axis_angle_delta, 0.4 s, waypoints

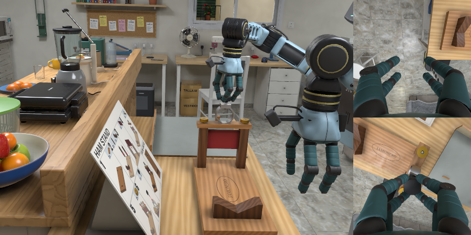R 476 -64 287, 5 2 -100, 44 -90 0, 12, tips 19 -13 130, 19 15 130, -19 12 130, -19 -11 130. L 400 469 281, 0 0 -100, 2 -100 0, 46, tips 19 31 131, 19 -31 131, -19 -31 131, -19 31 131. Base. Camera 646 1018 573, -1 -95 -32, -100 0 3

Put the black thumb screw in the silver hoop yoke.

right position: 0.1 0.0 -0.2; rotation: 0.00 0.00 -1.00 60.6; gripper: 0.0; thumb: -0.2 1.0 -0.4; index: 0.3 -1.7 -0.7; middle: 0.3 -1.4 -0.6; ring: 0.3 1.3 -0.6
left position: 0.0 0.0 0.0; gripper: 4.6; thumb: 0.0 0.0 0.0; index: 0.0 0.0 0.0; middle: 0.0 0.0 0.0
